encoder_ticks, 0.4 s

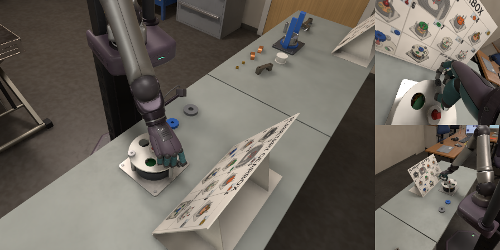R joints 35 40 21 115 -6 -8 -16, 533 -96 866, 0 0 -100, 100 1 0, 6, tips 10 32 108, 24 62 109, 6 45 69, -10 42 61, -22 41 56. Torso joints 691. Base. Camera 941 -363 1518, -56 43 -71, 56 83 7
2443,2500,2282,3354,1975,1963,1862,6,10,32,108,24,62,109,6,45,69,-10,42,61,-22,41,56,691,0,0,2048

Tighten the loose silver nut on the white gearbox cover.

2440,2501,2280,3352,1977,1963,1862,0,19,37,104,19,56,106,6,45,69,-10,42,61,-21,41,55,691,0,0,2048
